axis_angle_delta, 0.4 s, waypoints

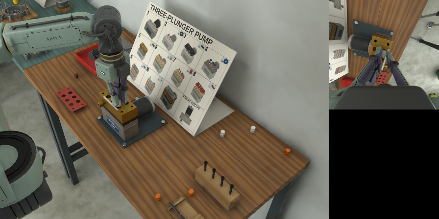R 566 210 159, 0 0 -100, -94 -33 0, 11. Base. Camera 258 -492 826, 41 60 -69, 82 -57 -1

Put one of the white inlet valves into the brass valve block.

position: 0.0 0.0 -0.9; rotation: -0.01 -0.01 -1.00 14.7; gripper: 0.7
base: 0.0 0.0 0.0
